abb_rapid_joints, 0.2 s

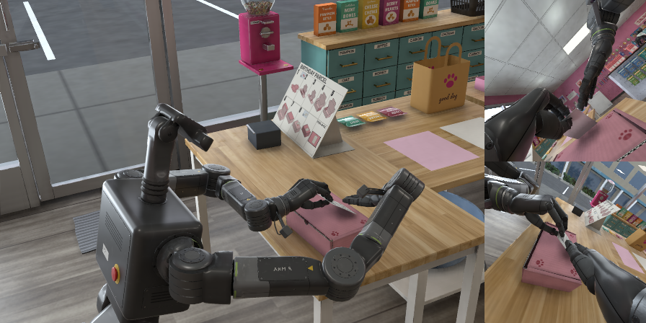R joints 98 29 -61 58 108 -87 -43, 634 -137 878, -15 13 -98, 25 96 9, 30, tips 55 104 74, 26 144 97, 4 154 102, -17 145 97, -40 123 85. L joints 86 19 -85 116 -23 -91 77, 600 -12 906, 86 2 -50, -50 11 -86, 0, tips 16 -42 123, 21 -52 125, 4 -52 124, -12 -49 122, -27 -50 109. Torso joints 128. Base. Camera -228 -1136 1738, 40 80 -45, 88 -47 -5
T_ROB_R: MoveAbsJ [98.4,29.0,-60.5,58.2,107.8,-86.5,-42.7], vmax, fine, tool0;
T_ROB_R: g_MoveTo 30.2;
T_ROB_R: Set_thumb [55.2,103.7,74.1];
T_ROB_R: Set_index [26.4,144.0,96.8];
T_ROB_R: Set_middle [4.0,153.9,101.8];
T_ROB_R: Set_ring [-17.4,145.0,97.2];
T_ROB_R: Set_little [-40.2,123.4,84.8];
T_ROB_L: MoveAbsJ [85.9,19.3,-84.8,115.6,-23.4,-91.0,77.4], vmax, fine, tool0;
T_ROB_L: g_MoveTo 0.0;
T_ROB_L: Set_thumb [15.7,-41.6,123.4];
T_ROB_L: Set_index [21.3,-52.3,125.0];
T_ROB_L: Set_middle [3.8,-52.0,123.6];
T_ROB_L: Set_ring [-12.0,-49.1,121.6];
T_ROB_L: Set_little [-27.2,-50.4,109.3];
Set_torso [127.7];
Set_base [0.0,0.0,0.0];

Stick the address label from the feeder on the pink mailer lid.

T_ROB_R: MoveAbsJ [98.0,28.7,-60.6,58.5,107.6,-85.8,-42.3], vmax, fine, tool0;
T_ROB_R: g_MoveTo 30.4;
T_ROB_R: Set_thumb [54.9,104.0,74.2];
T_ROB_R: Set_index [26.4,143.9,96.8];
T_ROB_R: Set_middle [3.9,153.8,101.9];
T_ROB_R: Set_ring [-17.3,145.0,97.1];
T_ROB_R: Set_little [-40.5,124.7,83.8];
T_ROB_L: MoveAbsJ [85.6,19.4,-85.1,115.5,-23.7,-90.9,77.6], vmax, fine, tool0;
T_ROB_L: Set_thumb [16.3,-48.9,121.0];
T_ROB_L: Set_index [20.9,-46.5,122.9];
T_ROB_L: Set_middle [3.9,-51.6,123.4];
T_ROB_L: Set_ring [-11.7,-47.2,120.8];
T_ROB_L: Set_little [-27.1,-50.4,109.4];
Set_base [0.1,0.2,0.0];
